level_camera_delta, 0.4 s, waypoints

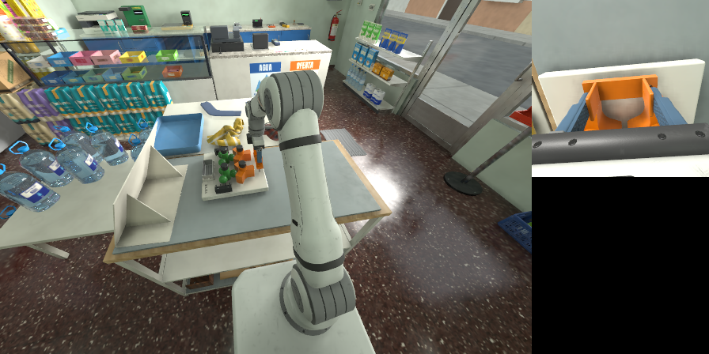R -38 561 648, 0 100 0, 19 0 -98, 76. Base. Camera 678, 0 75 67, 100 0 0

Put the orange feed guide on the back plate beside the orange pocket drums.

R500511500500500501486 B500500500
